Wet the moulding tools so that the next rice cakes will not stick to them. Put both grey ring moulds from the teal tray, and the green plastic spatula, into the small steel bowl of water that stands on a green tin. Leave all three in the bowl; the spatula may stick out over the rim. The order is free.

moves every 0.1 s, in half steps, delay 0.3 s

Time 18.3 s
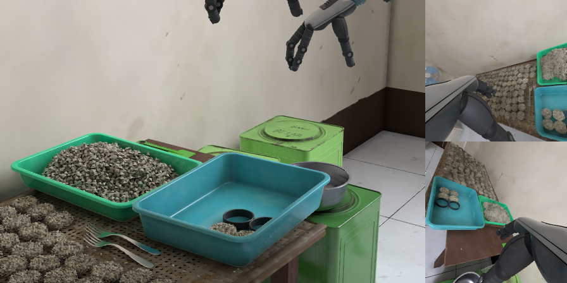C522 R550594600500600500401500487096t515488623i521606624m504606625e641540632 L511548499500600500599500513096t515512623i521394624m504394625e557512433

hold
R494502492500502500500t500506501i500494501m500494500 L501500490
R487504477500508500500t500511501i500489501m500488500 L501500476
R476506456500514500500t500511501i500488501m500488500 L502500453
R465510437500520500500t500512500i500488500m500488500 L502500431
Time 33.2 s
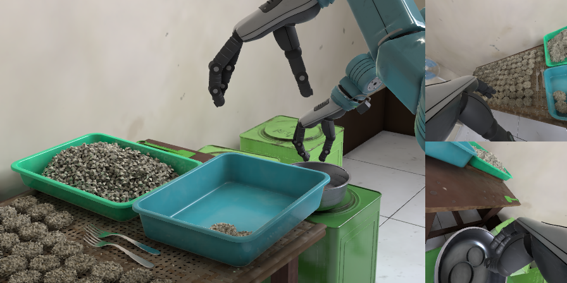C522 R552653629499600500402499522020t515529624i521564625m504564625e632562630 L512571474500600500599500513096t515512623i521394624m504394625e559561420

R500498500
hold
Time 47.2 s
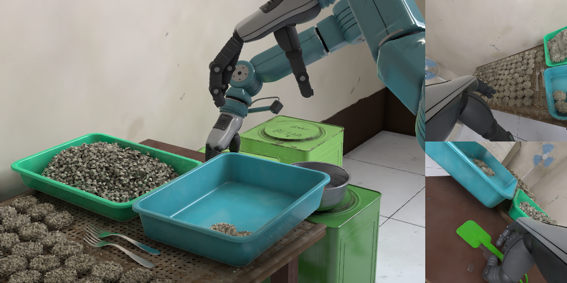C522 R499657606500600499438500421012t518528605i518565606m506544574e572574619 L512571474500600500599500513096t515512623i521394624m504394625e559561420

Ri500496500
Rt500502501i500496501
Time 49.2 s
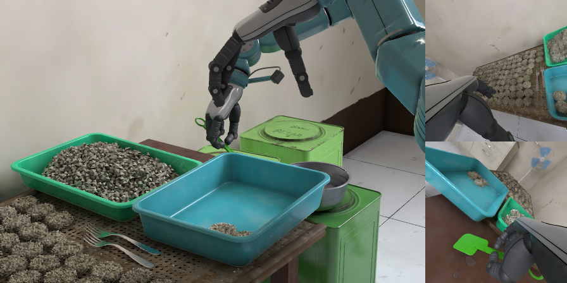C522 R499640606500600500438500422001t518534606i519557608m506544566e577563629 L512571474500600500599500513096t515512623i521394624m504394625e559561420

hold
R511502505500506500500
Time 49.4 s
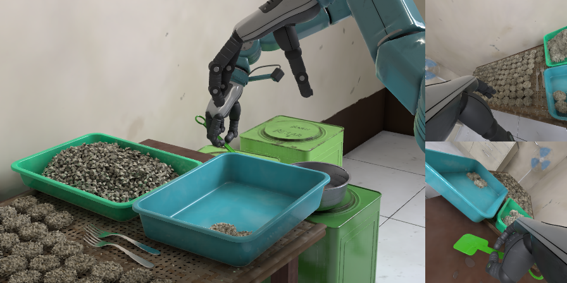C522 R500640606500600500438500421001t518534606i519557608m506544564e577563630 L512571474500600500599500513096t515512623i521394624m504394625e559561420

R522504512497514499500
R538504521497522499500
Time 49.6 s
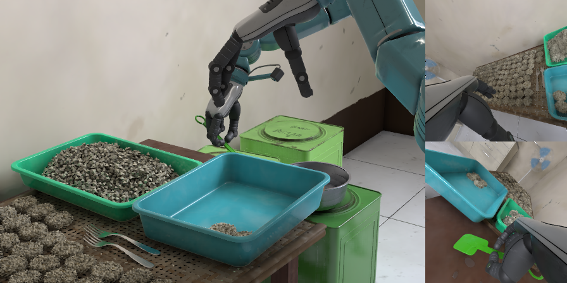C522 R500639606500600500438500421001t518534606i519557608m506545564e577563630 L512571474500600500599500513096t515512623i521394624m504394625e559561420

R548506528496530498500
R556508530494534499500
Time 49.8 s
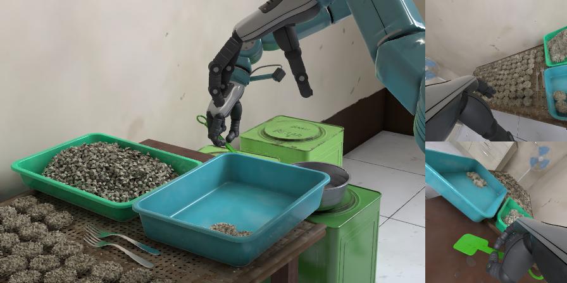C522 R501640606500600500436500423001t518534606i519557608m506545563e578562630 L512571474500600500599500513096t515512623i521394624m504394625e559561420

R560508532494536499500
R563508533496538498500
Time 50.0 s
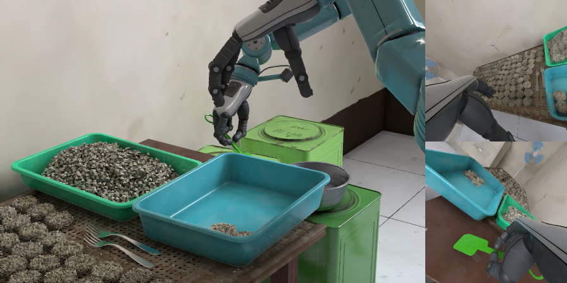C522 R504640608501600499431499427001t518534606i519557608m506545563e581560633 L512571474500600500599500513096t515512623i521394624m504394625e559561420

R560508532496536498500
R551506526496530498500
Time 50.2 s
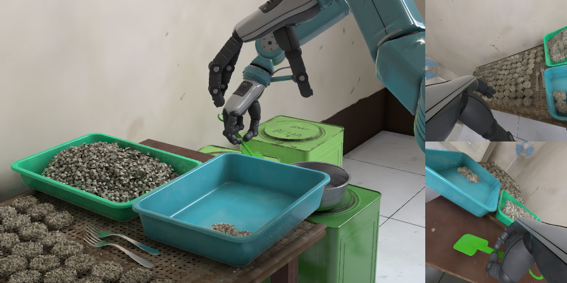C522 R511641612501600496421498439001t518534606i519557608m506545563e586556637 L512571474500600500599500513096t515512623i521394624m504394625e559561420

R542506523496526498500
R537506519497522499500
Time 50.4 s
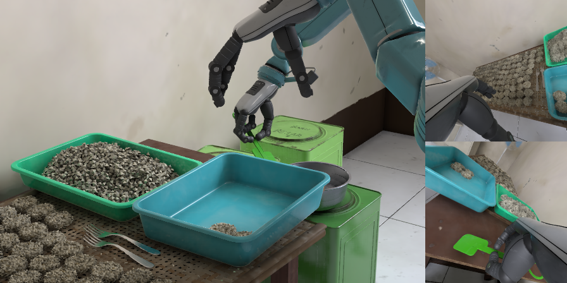C522 R518642615501600495413498451001t518534606i519557608m506545563e590550640 L512571474500600500599500513096t515512623i521394624m504394625e559561420

R534506518497520499500
R533506517497520499500
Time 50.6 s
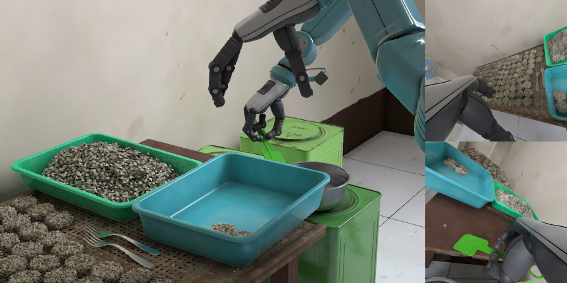C522 R523642618501600493408498460001t518534606i519557608m506545563e592544641 L512571474500600500599500513096t515512623i521394624m504394625e559561420

R533506517499518498500
R534504518499518498500
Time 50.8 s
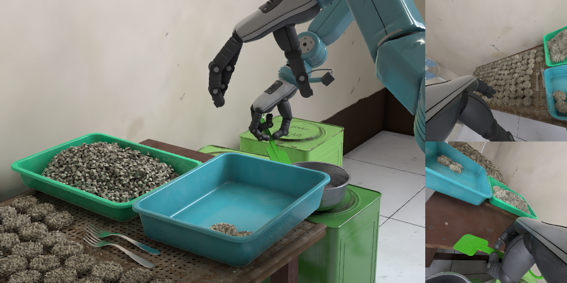C522 R526643620500600492405498468001t518534606i519557608m506545563e593542642 L512571474500600500599500513096t515512623i521394624m504394625e559561420

R540504521496524498500
R552508528496532498500
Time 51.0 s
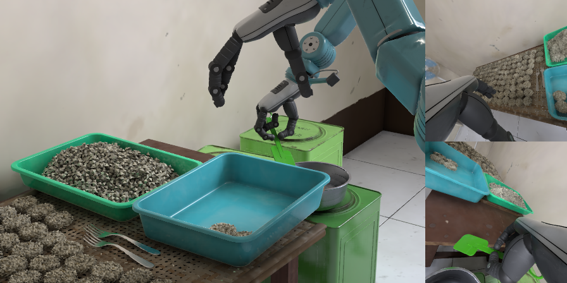C522 R529643621500600491404498473001t518534606i519557608m506545563e596541643 L512571474500600500599500513096t515512623i521394624m504394625e559561420

R560508532496536498500
R560510532496536498500
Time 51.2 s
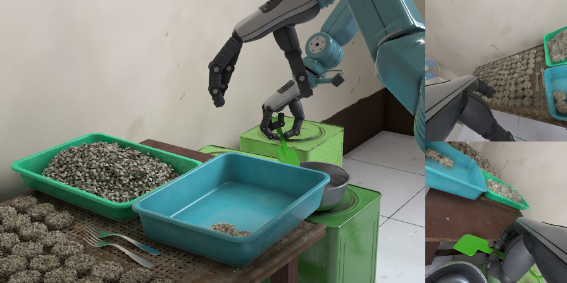C522 R533644623500600491402498481001t518534606i519557608m506545563e598540643 L512571474500600500599500513096t515512623i521394624m504394625e559561420

R553516529496536498500
R545524525496536498500
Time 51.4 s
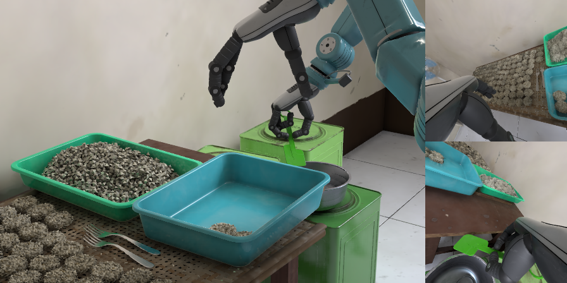C522 R537644625500599489400499490001t518534606i519557608m506545563e603539643 L512571474500600500599500513096t515512623i521394624m504394625e559561420

R539540522497528499500
R532562519498516501500
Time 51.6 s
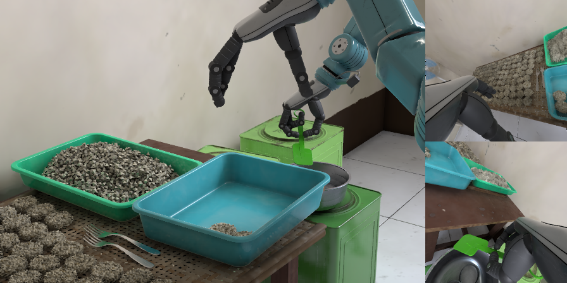C522 R545645629499599488400500507001t517534606i519557608m506545563e609539643 L512571474500600500599500513096t515512623i521394624m504394625e559561420

R519580511
R509588503
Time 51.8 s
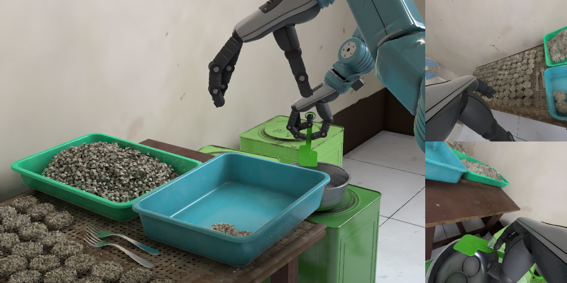C522 R549648632498599486402500520001t518534606i519557608m506545563e612540643 L512571474500600500599500513096t515512623i521394624m504394625e559561420

R502580499
R501564497
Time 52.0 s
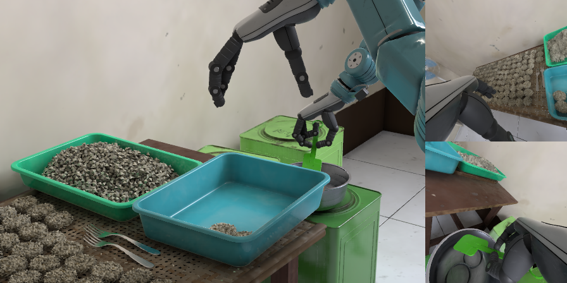C522 R552656634496599486403500524001t517534606i519557608m506545563e617546641 L512571474500600500599500513096t515512623i521394624m504394625e559561420

R499546498
R500536500
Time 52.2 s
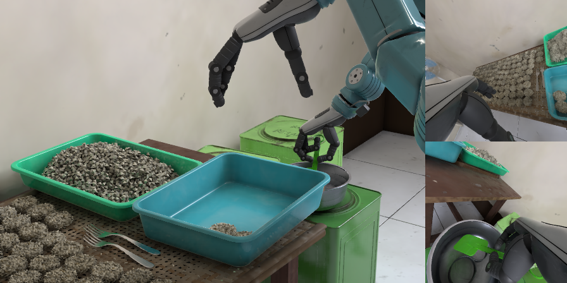C522 R553665634496599486403500524001t517534606i519557608m506545563e619557637 L512571474500600500599500513096t515512623i521394624m504394625e559561420

R502524499
hold
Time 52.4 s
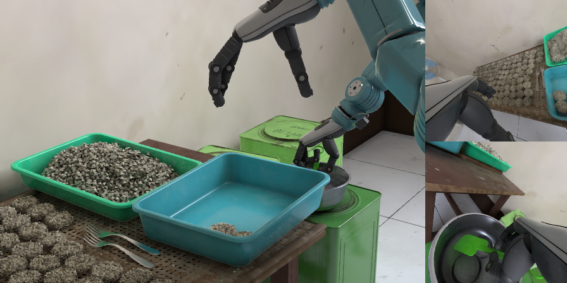C522 R553671634496599486403500524001t517534606i519557608m506545563e620564633 L512571474500600500599500513096t515512623i521394624m504394625e559561420

hold
hold
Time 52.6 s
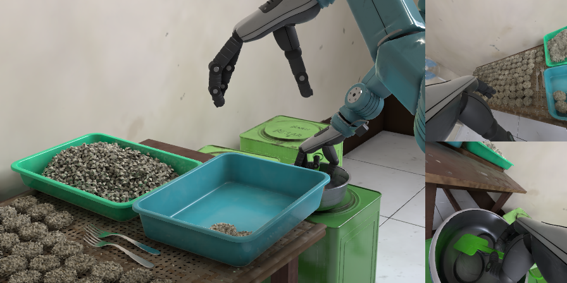C522 R553674634496599486403500524001t517534606i519557608m506545563e620569630 L512571474500600500599500513096t515512623i521394624m504394625e559561420

hold
Rt501505498i501495498m500500499
